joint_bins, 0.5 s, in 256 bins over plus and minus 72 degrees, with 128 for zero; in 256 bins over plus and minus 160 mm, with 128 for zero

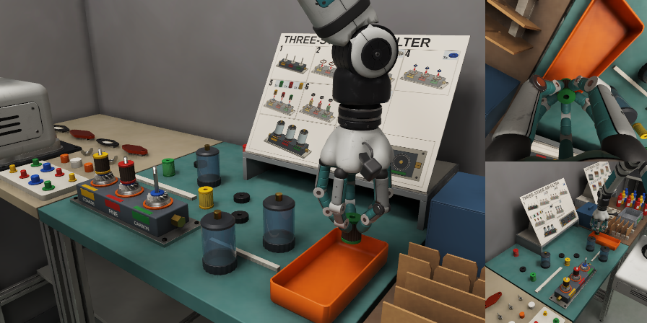R joints 41 46 97 0 36 -112, 479 -362 83, 0 0 -100, 33 95 0, 24, tips 0 -19 146, 19 -6 146, 12 17 146, -13 17 146, -19 -7 146. Torso joints 805. Base. Camera -79 -615 391, 72 61 -33, 64 -77 -3

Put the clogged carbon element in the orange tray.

128 136 125 128 123 128 16 128 128 128 128 128 128 128 128 128 128 128 128 128 128 128 128 128 128 128
